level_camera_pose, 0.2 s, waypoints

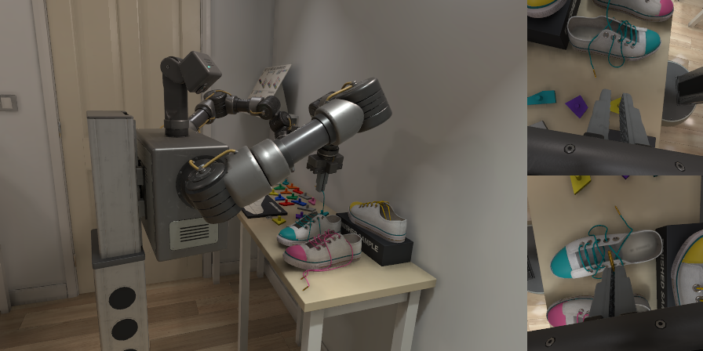R 204 311 1081, -4 97 26, 89 -8 46, 2. L 113 294 1268, 18 81 -56, -95 -1 -32, 12. Base. Camera 507, 1 25 97, 100 -4 0
R551578520496597526589492546002 L528573567518581444405499468012 B500500500

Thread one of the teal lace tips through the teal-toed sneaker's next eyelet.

R555568505481590540589499546000 L528573567519581444405500468012
